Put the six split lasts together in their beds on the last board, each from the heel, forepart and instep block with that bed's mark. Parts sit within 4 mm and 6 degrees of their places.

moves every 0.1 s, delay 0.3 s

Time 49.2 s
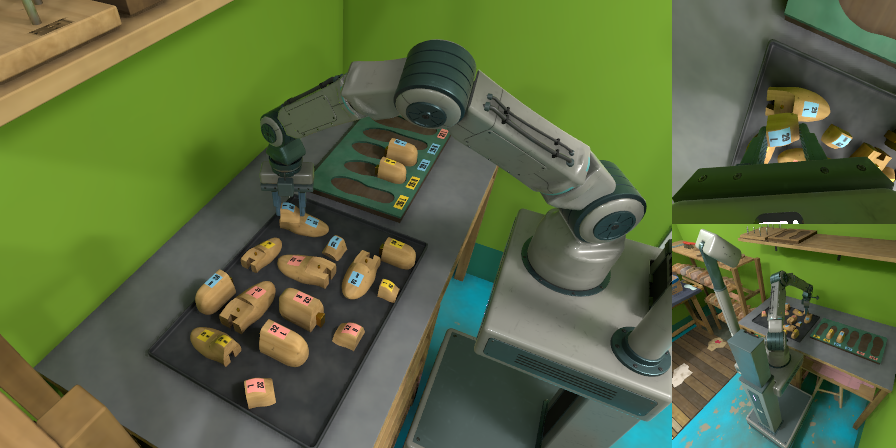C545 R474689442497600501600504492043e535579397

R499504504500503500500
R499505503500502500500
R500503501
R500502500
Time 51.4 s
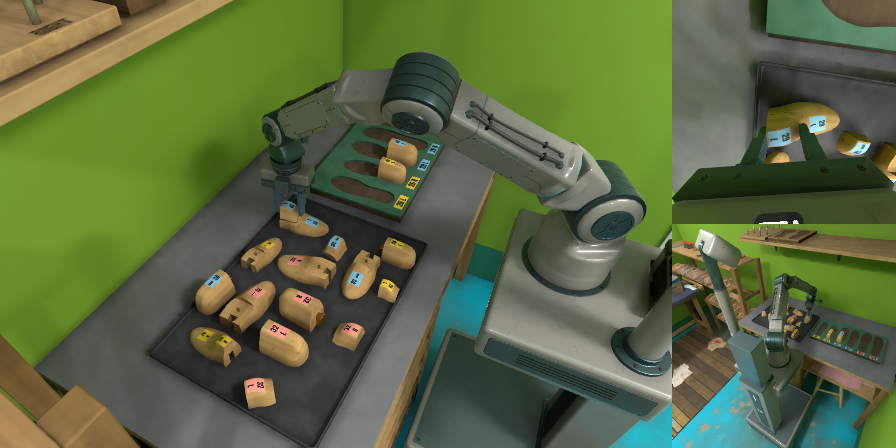C545 R474695448497600499596503472043e532585401

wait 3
R500500500500500500514
R500500500500500500511
hold
hold
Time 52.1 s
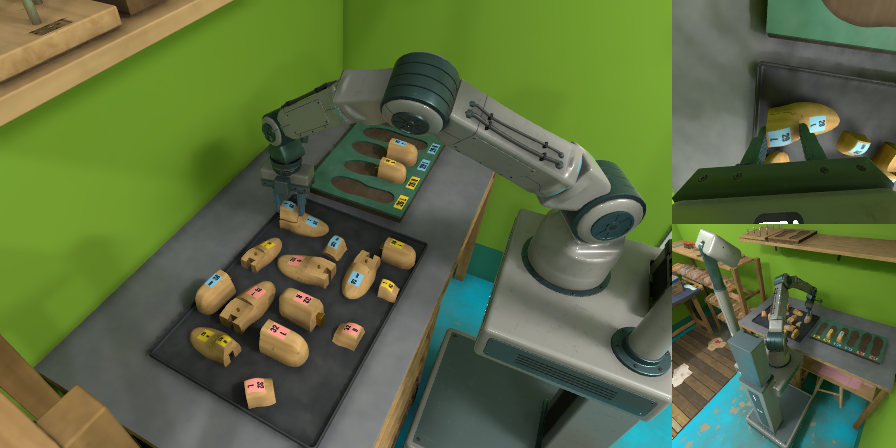C545 R474695448497600499596503472043e532585401

hold
hold
R500492500
R500485499
R500483499
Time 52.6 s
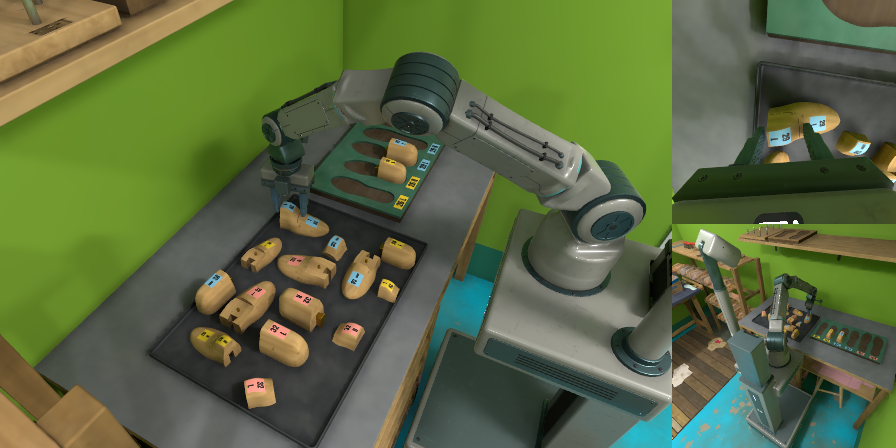C545 R474695448497600499596503472054e532585401

R500486500
R504491500
R508496498
R513500496
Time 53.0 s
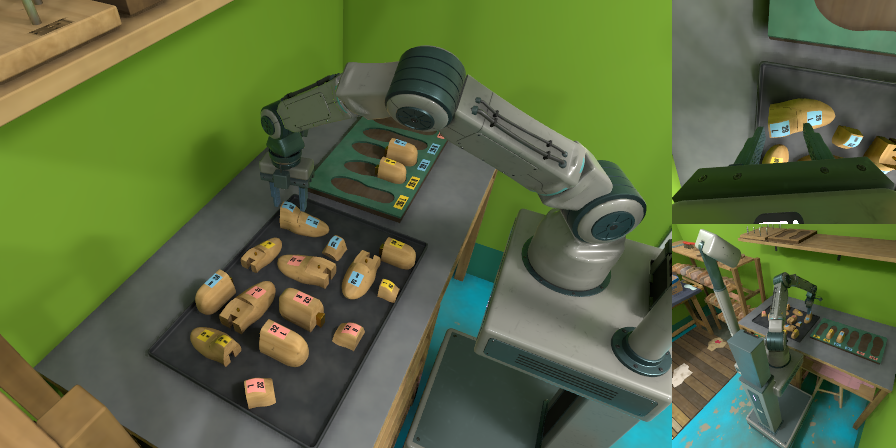C545 R474690448497600499596503472054e533582401

R515502495
R513503496
R508504498
R504506500
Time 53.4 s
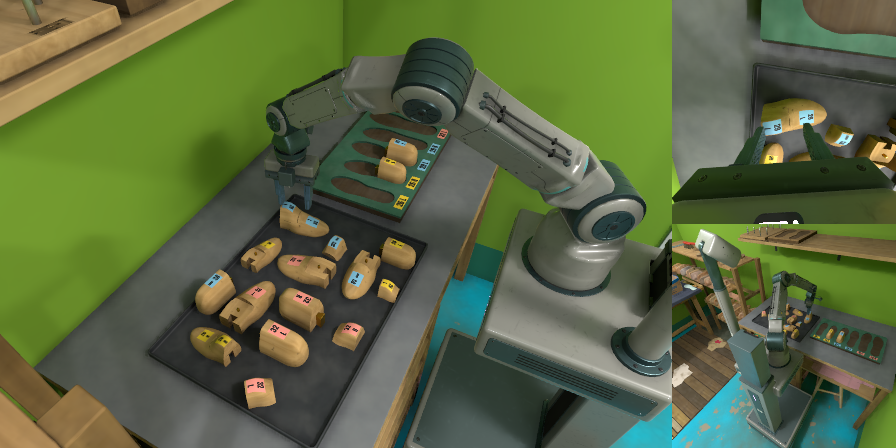C545 R477689447497600499596503472054e535579400

R502506500
R501505500
R500505499
R500505500
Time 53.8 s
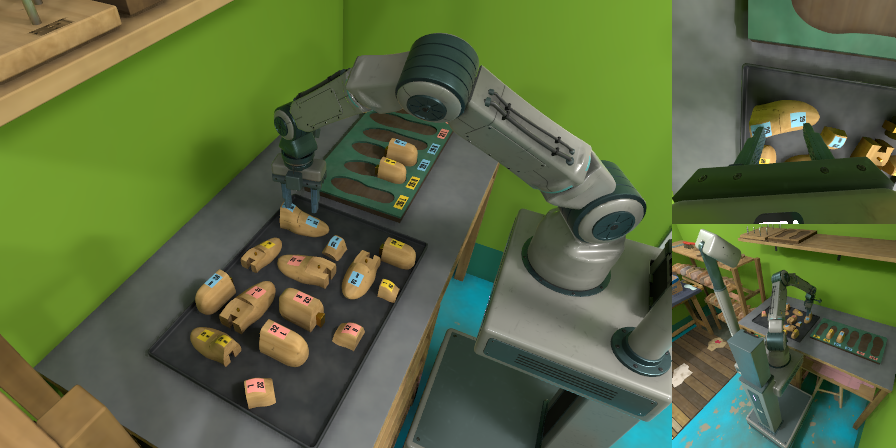C545 R480690446497600499596503472054e536577399

hold
hold
R500499500499498499500
R500493500499496499500
R500490500500488499500
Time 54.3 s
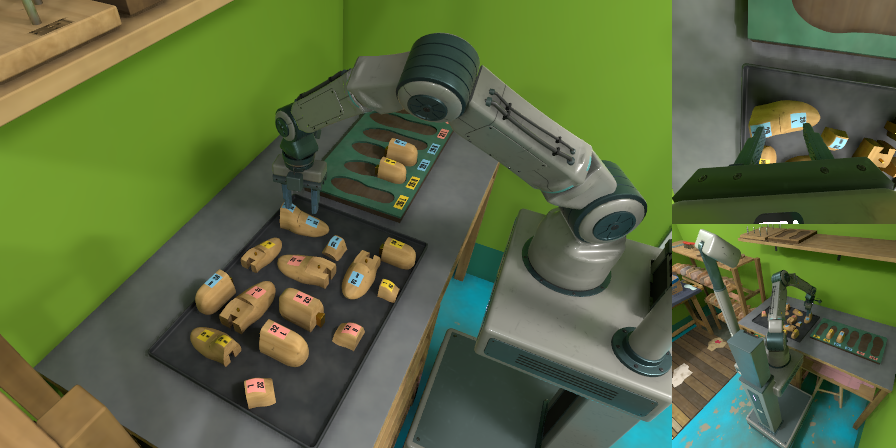C545 R480691446496600499596504472053e536578399

R501490500501480499500
R500494500501473500500
R499497500500469500500
R500499500500468500500
